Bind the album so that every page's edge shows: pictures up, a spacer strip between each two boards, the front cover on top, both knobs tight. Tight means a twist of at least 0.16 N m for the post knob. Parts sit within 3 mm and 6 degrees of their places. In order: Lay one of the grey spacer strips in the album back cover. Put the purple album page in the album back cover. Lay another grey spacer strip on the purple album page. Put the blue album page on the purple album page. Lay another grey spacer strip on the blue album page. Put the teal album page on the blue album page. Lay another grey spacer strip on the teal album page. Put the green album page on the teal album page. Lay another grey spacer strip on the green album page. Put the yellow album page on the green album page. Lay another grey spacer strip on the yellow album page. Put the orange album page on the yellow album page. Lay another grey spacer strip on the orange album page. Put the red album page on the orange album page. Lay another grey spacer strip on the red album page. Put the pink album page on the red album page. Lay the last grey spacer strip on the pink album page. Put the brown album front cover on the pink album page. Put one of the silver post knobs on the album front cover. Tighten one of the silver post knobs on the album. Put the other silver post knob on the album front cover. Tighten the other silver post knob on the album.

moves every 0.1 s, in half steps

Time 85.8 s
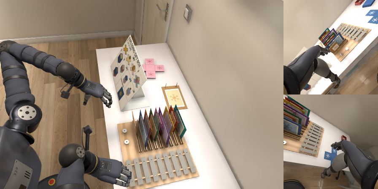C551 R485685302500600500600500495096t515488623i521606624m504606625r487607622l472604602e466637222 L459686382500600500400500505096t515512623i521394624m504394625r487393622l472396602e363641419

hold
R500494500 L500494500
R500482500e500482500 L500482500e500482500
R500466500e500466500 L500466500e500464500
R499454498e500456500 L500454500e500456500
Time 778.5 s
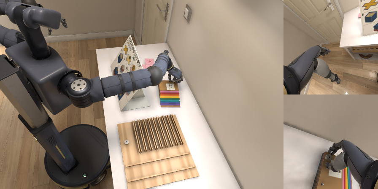C551 R573735473500600500599500487037t514521624i524573626m506572625r490542559l478540553e525656404 L377678523500600500433500426096t515512623i521394624m504394625r487393622l472396602e287634472

Ri500501500m501503500l501499503
Rr500500502l500500502
Rl500500502
R500500500500498500500r500500502
R500498500500484500500r500500502
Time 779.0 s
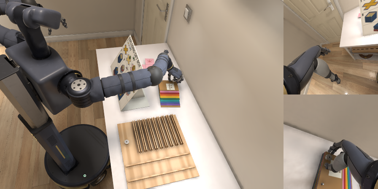C551 R573735473500600500599500488041t515519624i524574626m507575625r490541563l478539558e525656404 L377678523500600500433500426096t515512623i521394624m504394625r487393622l472396602e287634472

R500498500500470500500r500500502l500500502
R500498500500464500500r500500502
R499498498500462500500
R500498500500462500500r500499501
R500500500500462500500r500499501l501500500
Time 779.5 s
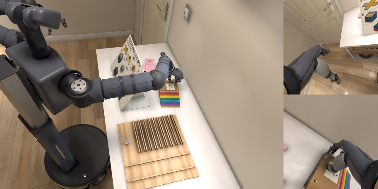C551 R573735473500600500598500519041t515519624i524574626m507575625r490541565l478539559e527655396 L377678523500600500433500426096t515512623i521394624m504394625r487393622l472396602e287634472

R502500499500462500500
R499500498502462499500e506496471
R499500498502462499500
R501498498500462500500
R500500500501462502500
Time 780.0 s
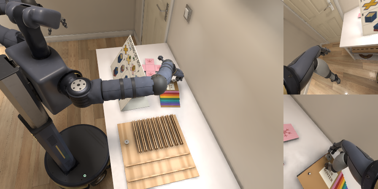C551 R573735473501600500585500553041t515519624i524574626m507575625r490540566l479539559e528655389 L377678523500600500433500426096t515512623i521394624m504394625r487393622l472396602e287633472

R502500499501462502500
R500500500500462500500
R500500500500462500500
R500500500500462500500
R501500498500462500500
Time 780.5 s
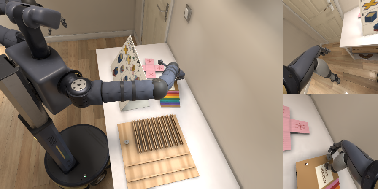C551 R573735473500600500562500579041t515519624i524574626m507575625r490540566l479539559e529658384 L377678523500600500433500426096t515512623i521394624m504394625r487393622l472396602e287633472

R501500498502462499500
R501500498502462499500
R500500500500460500500
R500500500500460500500
R498502501500460500500
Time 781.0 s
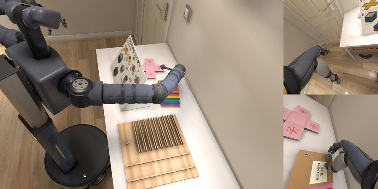C551 R573734473500600500531500595041t515519624i524574626m507575625r490540566l479539559e529665383 L377678523500600500433500426096t515512623i521394624m504394625r487393622l472396602e287633472

R500502500500462500500e497518520
R500500500500462500500
R500498500499462498500
R498500501500460500500
R500500500500460500500
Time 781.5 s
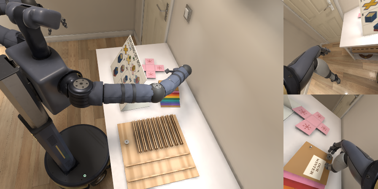C551 R573735473500600500495500600041t515519624i524574626m507575625r490540566l479539559e527670390 L377678523500600500433500426096t515512623i521394624m504394625r487393622l472396602e287634472

R502500499500462500500
R502502499500466500500
R500502500500478500500
R498500501
hold
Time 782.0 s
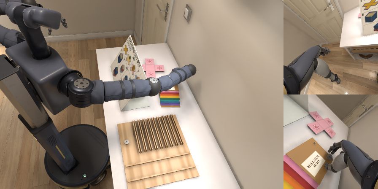C551 R573735473500600501471499596041t515519624i524574626m507575625r490540566l479539559e524672401 L377678523500600500433500426096t515512623i521394624m504394625r487393622l472396602e287634472

hold
hold
hold
R501498502t500505500i500494500m500496500
Ri500493500m500495500
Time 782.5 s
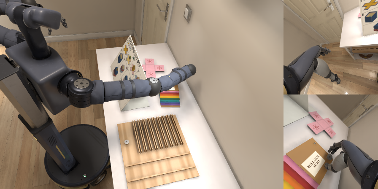C551 R573735473500600500472500596039t515520624i524573626m507574625r490540566l479539559e524672401 L377678523500600500433500426096t515512623i521394624m504394625r487393622l472396602e287634472

R501498502t500505500i500493499m500495500
Rt500504500i500493499m500495500
Rt500504500i500494500m500495500
Rt500504500m500495500
Rt500505500i500501500m500495500
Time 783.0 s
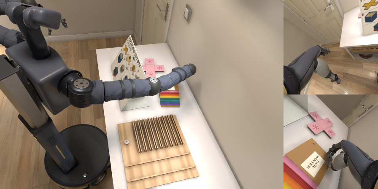C551 R573734473500600500472499596023t515527625i524564626m507565625r490540566l479539559e524672401 L377678523500600500433500426096t515512623i521394624m504394625r487393622l472396602e287634472

Rt500505500m500495500
Rt500502500m500499500
Rt500506498i499493499m500496498
Rt500512496i499490498m499493497r500500497l500500497
R502500499500502500500t500511497i499492498
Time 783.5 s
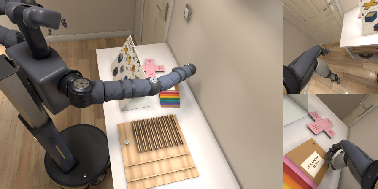C551 R573734473500600500472499596018t515530624i524563626m506563625r490540564l479539558e524672401 L377678523500600500433500426096t515512623i521394624m504394625r487393622l472396602e287634472

R502500499499514498500t501512496i499493498r500500497
R499502498499528498500r500500497l501500498
R499502498500534500500l501501498
R499502498501536502500t502513496m500494497r500500497l501501498e510484457
R500502500500536500500t503514496i498492498m500493497r500500497l500500498
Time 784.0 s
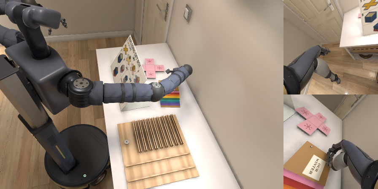C551 R573735473500600500498500600017t514530624i524562625m506563625r490540560l479540554e527670391 L377678523500600500433500426096t515512623i521394624m504394625r487393622l472396602e287633472

R500502500500534500500l500500498
R498500501500520500500t504516495m500493497r500501497l500500498
R500500500500508500500t504517495i498491497m500492497l500501498
Rt505517495
Rr499501499
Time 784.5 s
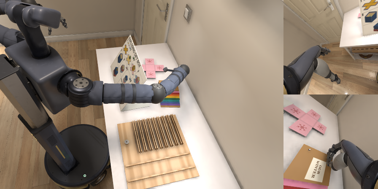C551 R573735473500600500511500599017t514530624i524562625m506562625r490541557l479541552e528668387 L377678523500600500433500426096t515512623i521394624m504394625r487393622l472396602e287633472

R500502500500502500500l500501499
R500502500500514500500
R500500500500528500500r500502499
R500502500500536500500
R500502500500536500500e504470493
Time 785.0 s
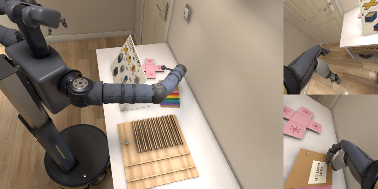C551 R573735473500600500531500595017t514530624i524562625m506562625r490543556l478542551e529665384 L377678523500600500433500426096t515512623i521394624m504394625r487393622l472396602e287633472

R500502500500536500500
R500502500500534500500
R500500500500522500500
hold
hold
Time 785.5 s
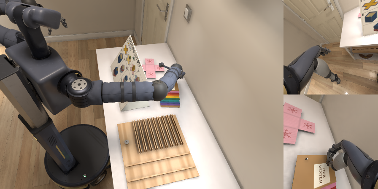C551 R573735473500600500548499587017t514530624i524562625m506562625r490543556l478542551e529659384 L377678523500600500433500426096t515512623i521394624m504394625r487393622l472396602e287634472

hold
hold
R500500500500514500500t506517495i498490497
R498500501498530501500
R498500501498536501500
R498502501500536500500e498480515
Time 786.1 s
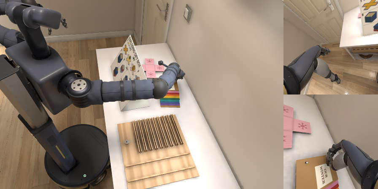C551 R573735473500600500563500578017t514530624i524562625m506562625r490543556l478542551e529656385 L377678523500600500433500426096t515512623i521394624m504394625r487393622l472396602e287634472

R498502501500536500500
R500502500500534500500
R500502500500522500500
hold
hold
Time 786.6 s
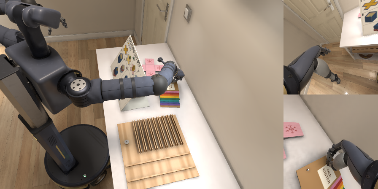C551 R573735473500600500578500562017t515531624i524562625m506562625r490543556l478542551e528654388 L377678523500600500433500426096t515512623i521394624m504394625r487393622l472396602e287633472

hold
hold
R500502500500516500500
R500502500500530500500e497494520
R500500500500536500500
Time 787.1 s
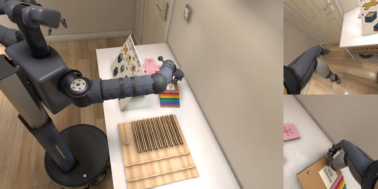C551 R573735473500600500586500551017t515530624i524562626m506562625r490543556l478542551e528654390 L377678523500600500433500426096t515512623i521394624m504394625r487393622l472396602e287633472

R500500500500536500500
R500502500500536500500
R500500500500534500500
R498500501498522501500
hold
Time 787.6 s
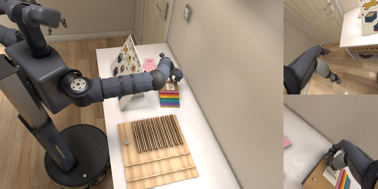C551 R573735473500600500596500527017t515531624i524562626m506562625r490543556l478542551e527654395 L377678523500600500433500426096t515512623i521394624m504394625r487393622l472396602e287632472

R500500500500502500500
Rt506517495i497489496m500493497
hold
R500500500500502500500e498492507
R500502500500514500500
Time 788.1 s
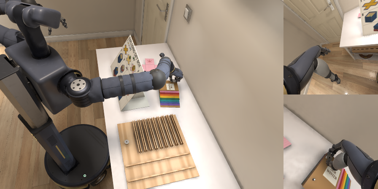C551 R573735473500600500597500525017t515530624i523562625m506562625r490543556l478542551e527653395 L377678523500600500433500426096t515512623i521394624m504394625r487393622l472396602e287633472

R500502500500528500500
R500502500498536501500
R500502500498538501500
R500502500500536500500
R500500500500534500500
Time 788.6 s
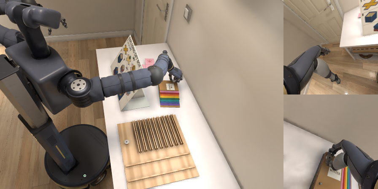C551 R573735473500600500600500494017t515530624i523562625m506562625r490543556l478542551e525654402 L377678523500600500433500426096t515512623i521394624m504394625r487393622l472396602e287633472

R500500500500522500500
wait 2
Rt504513496i499492497m500495498
Rt501504499i500497499m500498499
Rt500499500i500501500m500501500
Rt500498500i499502500m500502500
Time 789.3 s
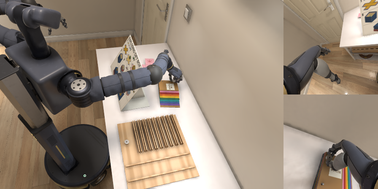C551 R573735473500600500599500487020t514529624i524563625m506563625r490543556l478542551e524655405 L377678523500600500433500426096t515512623i521394624m504394625r487393622l472396602e287633472

Rt500497500i499503500m500503500
Rt500496500i499504500m500504500
Rt500491500i500511500m500511500r500498504l500498504
Rt501493500i500509500m500509500l500499503
Rr500498507l501498506
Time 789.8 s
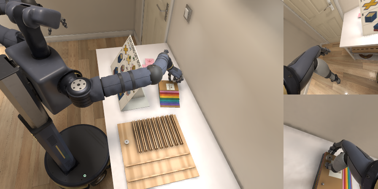C551 R573735473500600500599500487039t515520624i523574625m506574625r490541559l478540554e524655405 L377678523500600500433500426096t515512623i521394624m504394625r487393622l472396602e287633472

Rm501501500r500500504
R500500500500498500500r500500504l500500503
R500500500500484500500r500500502l500500502
R500498500500470500500r500500502l500500502e508488477
R500496500500464500500r500500502
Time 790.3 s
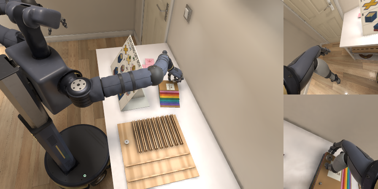C551 R573735473500600500600500502040t515519624i523574625m507574625r490541565l479539559e525654402 L377678523500600500433500426096t515512623i521394624m504394625r487393622l472396602e287633472

R500496500500462500500
R499500498500462500500r500499501
R500500500500462500500
R500500500500462500500
R502500499501462502500
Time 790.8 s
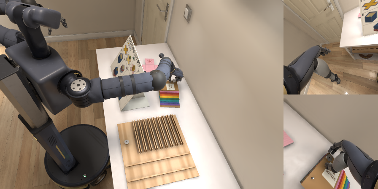C551 R573734473500600499593500537040t515519624i523574625m507574625r490540566l479539559e527653394 L377678523500600500433500426096t515512623i521394624m504394625r487393622l472396602e287633472

R501500498502462501500e505496474
R501500498502462499500 Le500498500
R500498500500462500500
R500500500500462500500
R499504498500462500500
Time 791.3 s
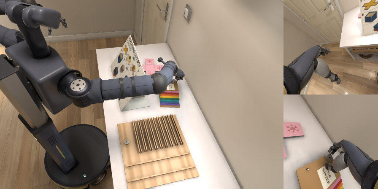C551 R573735473500600500574500567040t515519624i523574625m507574625r490540566l479539559e528653389 L377678523500600500433500426096t515512623i521394624m504394625r487393622l472396602e287633472

R502500499500462500500
R500498500500462500500
R500500500500462500500
R499500498500462500500
R499500498500460500500
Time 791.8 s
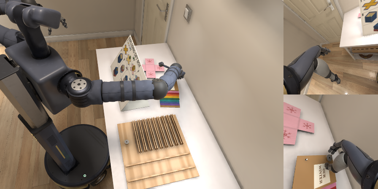C551 R573734473500600500547500588040t515519624i523574625m507574625r490540566l479539559e529658385 L377678523500600500433500426096t515512623i521394624m504394625r487393622l472396602e287633472

R499500498500460500500
R502500499500462500500
R502500499500462500500
R500500500502460499500
R498500501500460500500
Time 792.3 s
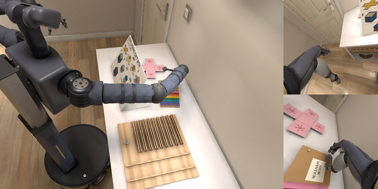C551 R573734473500600500513500599040t515519624i523574625m507574625r490540566l479539559e528666386 L377678523500600500433500426096t515512623i521394624m504394625r487393622l472396602e287633472

R500500500500462500500
R500500500500462500500
R500500500500462500500
R501498502500462500500
R501500502500464500500
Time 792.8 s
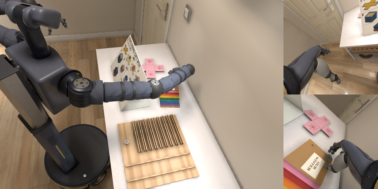C551 R573734473500600500478500598040t515519624i523574625m507574625r490540566l479539559e526671396 L377678523500600500433500426096t515512623i521394624m504394625r487393622l472396602e287633472

R500500500500476500500
hold
hold
hold
hold
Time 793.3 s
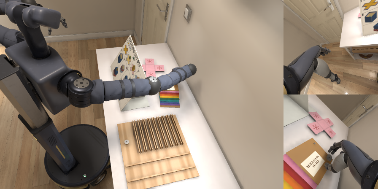C551 R573734473500600500471500596040t515519624i523574625m507574625r490540566l479539559e524672402 L377678523500600500433500426096t515512623i521394624m504394625r487393622l472396602e287633472

hold
Rt500504500i501496500m500496500
R500500500i501495500
Rt500504500i500495500m500496500
Rt500503500i500495500m500496500
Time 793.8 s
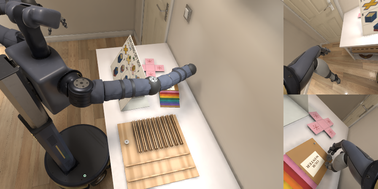C551 R573734473500600500471500596032t515523624i524569625m507570625r490540566l479539559e524672402 L377678523500600500433500426096t515512623i521394624m504394625r487393622l472396602e287633472

Rt500503500i500495500m500496500
Rt500503500i500495500m500496500
Rt500503500i500495500m500496500
Rt499503500i500495500m500496500
Rt499504500i500495500m500496500
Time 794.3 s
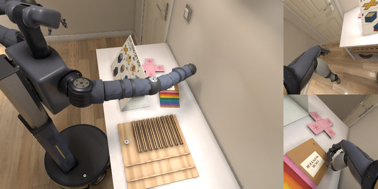C551 R573734473500600500471500596021t515527624i524563626m507564625r490540566l479539559e524672402 L377678523500600500433500426096t515512623i521394624m504394625r487393622l472396602e287633472

Rt500501500i500500499m500495500
R500500500500502500500i499498499m499500500
R502502499499516498500t501510497i499493498m499497498r500500499
R502504499499528498500t502520494i498489497m499493496r500500497l500500497e518488447
R499504498500534500500
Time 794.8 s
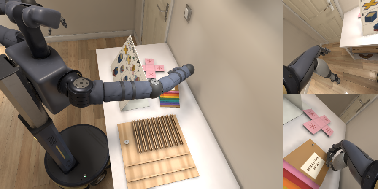C551 R573735473501600500485500599018t514529624i524561625m506562624r490540564l479539558e526671396 L377678523500600500433500426096t515512623i521394624m504394625r487393622l472396602e287633472

R499504498501536502500t502520494i498489497m500492497r500500497l501500497
R500504500500536500500t503520494m500491497r500500497l501501498
R502504499500534500500t505522493i498489496m500489496l501501498
R502504499500522500500t506524492i498489496m500488495r500500497l500500498
Rt507524492l500500498
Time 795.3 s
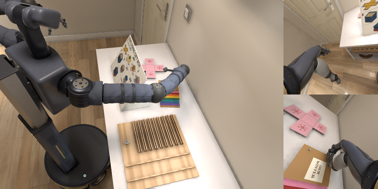C551 R573735473500600500511500599016t512529624i525559625m506562625r490540560l479540554e528667387 L377678523500600500433500426096t515512623i521394624m504394625r487393622l472396602e287633472

Rr500501497l500500498
Rt508524492l500501498
R501504498500502500500
R501504498500514500500i497490496r500501498l500501499
R501504498500528500500
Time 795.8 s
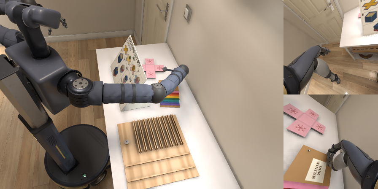C551 R573735473500600500518500598016t512530624i525559625m506562625r490541557l479541552e528667386 L377678523500600500433500426096t515512623i521394624m504394625r487393622l472396602e287633472

R501504498498534501500
R499504498498536501500t509524491i497489496r499501499e503466495
R500504500500538500500
R502504499500534500500
R502502499500522500500
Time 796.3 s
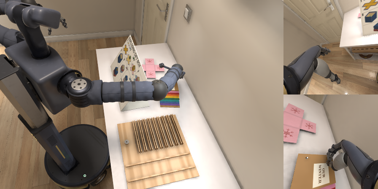C551 R573735473500600501547499588016t513530624i525559625m506562625r490542556l478541551e529659384 L377678523500600500433500426096t515512623i521394624m504394625r487393622l472396602e287633472

hold
hold
Rt509523491m499487494r500501500
R500504500498502501500
R500504500498514501500
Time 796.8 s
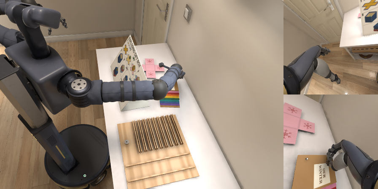C551 R573735473500600500550500587016t515530624i525559625m506562625r490543556l478541551e529658385 L377678523500600500433500426096t515512623i521394624m504394625r487393622l472396602e287633472

R500502500498528501500
R500502500498536501500
R500504500500538500500e499492511
R500504500500538500500
R500502500500534500500
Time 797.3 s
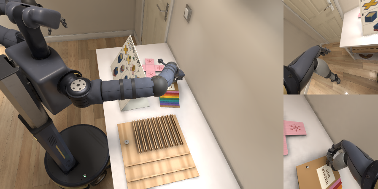C551 R573735473500600501574500567016t515530623i525559625m506562625r490543556l478541551e529655387 L377678523500600500433500426096t515512623i521394624m504394625r487393622l472396602e287634472

R502502499498522501500
hold
hold
R500504500500516500500
R500502500500530500500
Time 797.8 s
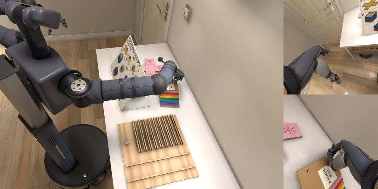C551 R573735473500600501583500556016t515530623i525559625m506562625r490543556l478541551e528654389 L377678523500600500433500426096t515512623i521394624m504394625r487393622l472396602e287634472

R500502500500536500500
R500502500498538501500
R500502500498538501500
R500504500500534500500e494496529
R500502500500522500500
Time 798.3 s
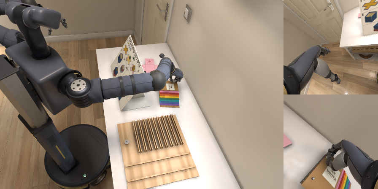C551 R573735473500600501596500528016t515530623i525559625m506562624r490543556l478541551e527654394 L377678523500600500433500426096t515512623i521394624m504394625r487393622l472396602e287634472

hold
hold
hold
R500504500498514501500
R500504500498530501500
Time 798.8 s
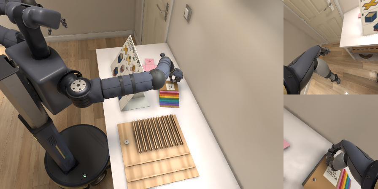C551 R574735473500600500598500520016t515530623i525559625m506562625r490543556l478541551e527654396 L377678523500600500433500426096t515512623i521394624m504394625r487393622l472396602e287634472

R498504501500536500500
R498504501500538500500
R500504500498538501500
R502504499498534501500
R500504500500522500500
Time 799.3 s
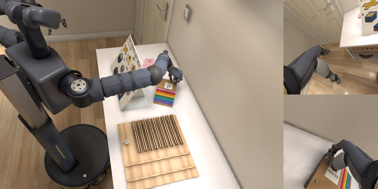C551 R573735473501600500599499489016t514530623i525559625m506562625r490543556l478541551e525656404 L377678523500600500433500426096t515512623i521394624m504394625r487393622l472396602e287634472

R500504500
hold
hold
R500500500t509523492
R500498500499500502500
R499498498501490502500
